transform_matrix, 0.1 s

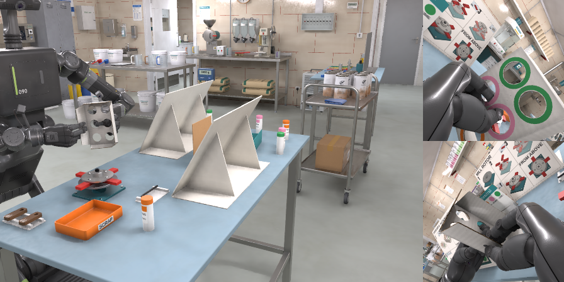R 379 -28 1028, -4 100 -1, 100 4 0, 0, tips 15 42 123, 23 52 125, 7 53 125, -10 43 56, -22 42 51. L 424 20 1029, 31 -95 2, -95 -31 -5, 0, tips 15 -39 123, 18 -47 122, 6 -44 72, -10 -40 64, -21 -39 57. Base. Camera 1470 -910 1380, -49 82 -30, 86 52 -1
right matrix: 0.004 0.999 -0.039 0.379 0.007 0.039 0.999 -0.028 1.000 -0.004 -0.007 1.028; gripper: 0.000; thumb: 0.015 0.042 0.123; index: 0.023 0.052 0.125; middle: 0.007 0.053 0.125; ring: -0.010 0.043 0.056; little: -0.022 0.042 0.051
left matrix: -0.052 -0.950 0.306 0.424 0.003 -0.307 -0.952 0.020 0.999 -0.048 0.018 1.029; gripper: 0.000; thumb: 0.015 -0.039 0.123; index: 0.018 -0.047 0.122; middle: 0.006 -0.044 0.072; ring: -0.010 -0.040 0.064; little: -0.021 -0.039 0.057
base: 0.000 0.000 0.000

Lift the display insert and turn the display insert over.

right matrix: 0.004 0.999 -0.039 0.378 0.007 0.039 0.999 -0.028 1.000 -0.005 -0.007 1.028; thumb: 0.022 0.080 0.100; index: 0.018 0.029 0.112; middle: 0.004 0.033 0.112; ring: -0.011 0.043 0.056
left matrix: -0.052 -0.950 0.307 0.425 0.002 -0.307 -0.952 0.020 0.999 -0.049 0.018 1.029; thumb: 0.021 -0.077 0.100; index: 0.024 -0.018 0.100; middle: 0.006 -0.044 0.069; ring: -0.010 -0.040 0.061; little: -0.020 -0.039 0.056
